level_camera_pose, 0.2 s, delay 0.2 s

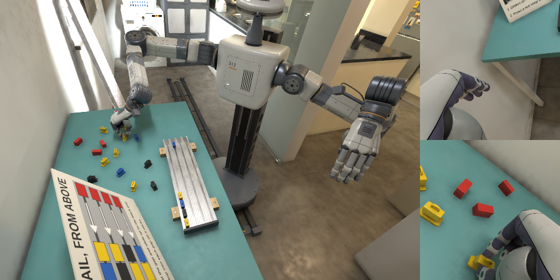R -352 633 732, 0 100 0, -98 0 -19, 2, tips 15 34 124, 16 57 126, 7 44 74, -10 40 66, -22 39 59. L 404 422 413, 0 100 0, 54 0 84, 96, tips 15 12 123, 21 -106 124, 4 -106 125, -13 -107 122, -28 -104 102. Base. Camera 663, 4 66 75, 100 -7 0
R412658433500600500402500481002t500500500i500500500m500500500r500500500l500500500 L601606353500600500554500584096t500500500i500500500m500500500r500500500l500500500 B500500500

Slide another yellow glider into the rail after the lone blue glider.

R421647433500600500402500479000t501513496i502487496m500500495r500500495l501501496
